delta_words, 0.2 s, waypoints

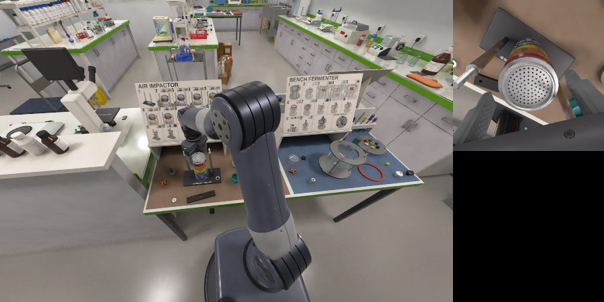R -134 555 452, 0 100 0, 57 0 82, 86. Base. Head -6 49. Camera 751, 0 75 66, 100 0 0

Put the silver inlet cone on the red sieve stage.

R right 12 up 36 away 14
